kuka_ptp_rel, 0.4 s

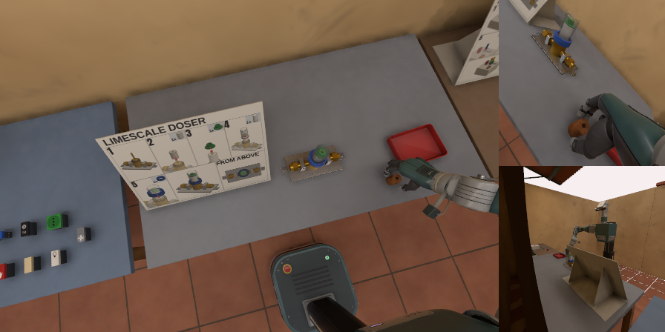R joints 88 88 -120 133 37 -38 49, 385 -246 33, 0 0 -100, 94 33 0, 38, tips 15 20 125, 24 73 125, 6 74 125, -10 40 66, -21 39 59. Torso joints 711. Base. Camera 329 243 832, 27 -6 -96, -25 -97 -1

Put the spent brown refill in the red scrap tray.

GRIP(27.7)
SET_thumb({thumb_x 0.1, thumb_y 5.8, thumb_z -1.0})
SET_index({index_x 0.0, index_y -4.6, index_z -0.5})
SET_middle({middle_x 0.0, middle_y -4.4, middle_z -0.5})
SET_ring({ring_x 0.2, ring_y -0.8, ring_z 0.6})
SET_little({little_x 0.0, little_y 0.1, little_z 0.1})
